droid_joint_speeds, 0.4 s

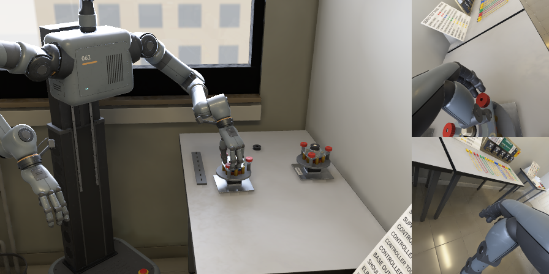R joints -13 117 -36 124 5 -14 104, 442 -405 158, 0 0 -100, 100 0 0, 96, tips 17 -13 122, 29 106 123, 6 107 125, -18 107 121. L joints 7 52 -28 117 30 -60 32, 538 245 115, -1 0 -100, -98 22 1, 34, tips 17 -21 123, 26 -72 125, 6 -72 124, -13 -40 67. Torso joints 739. Base. Camera 1541 -894 883, -64 65 -40, 71 71 1

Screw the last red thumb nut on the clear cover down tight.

[0.00, 0.00, 0.00, 0.00, 0.00, 0.00, 0.00, 0.00, 0.000, 0.000, 0.000, 0.000, 0.000, 0.000, 0.000, 0.000, 0.000, 0.000, 0.000, 0.000, 0.16, -0.78, -0.12, -0.26, -1.21, -1.22, 1.60, 0.71, 0.000, -0.009, 0.000, 0.000, 0.004, -0.001, 0.000, 0.004, 0.000, 0.000, -0.003, -0.001, 0.000, 0.000, 0.000, 0.000]
